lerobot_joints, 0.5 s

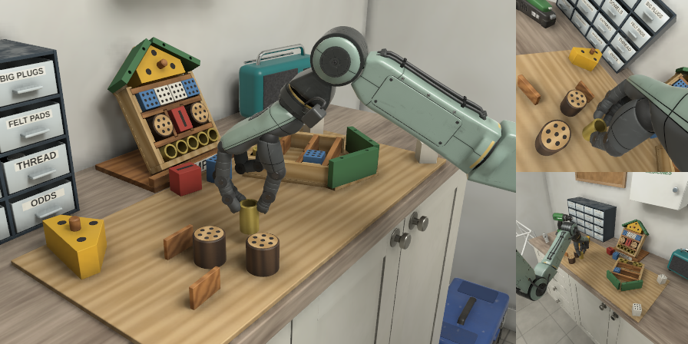R joints -25 9 110 -1 -82 1, 566 240 89, 0 0 -100, 92 39 0, 21, tips 20 36 148, 31 76 150, 8 76 149, -13 48 74. Torso joints 776. Base. Camera 61 805 469, 60 -69 -40, -76 -65 0
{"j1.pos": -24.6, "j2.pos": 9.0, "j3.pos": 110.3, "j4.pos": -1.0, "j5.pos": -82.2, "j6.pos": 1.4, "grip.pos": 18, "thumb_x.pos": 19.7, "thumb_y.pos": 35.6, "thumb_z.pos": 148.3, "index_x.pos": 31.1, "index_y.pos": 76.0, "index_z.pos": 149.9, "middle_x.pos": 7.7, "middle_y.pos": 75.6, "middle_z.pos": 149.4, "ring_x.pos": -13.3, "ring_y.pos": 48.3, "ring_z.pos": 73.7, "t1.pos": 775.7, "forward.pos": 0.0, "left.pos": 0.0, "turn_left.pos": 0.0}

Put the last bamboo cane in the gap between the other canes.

{"j1.pos": -12.3, "j2.pos": 16.0, "j3.pos": 110.7, "j4.pos": 6.3, "j5.pos": -90.2, "j6.pos": -8.6, "grip.pos": 5, "thumb_x.pos": 21.6, "thumb_y.pos": 56.0, "thumb_z.pos": 142.3, "index_x.pos": 29.3, "index_y.pos": 64.3, "index_z.pos": 146.0, "middle_x.pos": 7.3, "middle_y.pos": 66.1, "middle_z.pos": 145.9, "ring_x.pos": -13.3, "ring_y.pos": 49.7, "ring_z.pos": 68.3, "t1.pos": 775.6, "forward.pos": -0.1, "left.pos": 0.0, "turn_left.pos": 0.0}
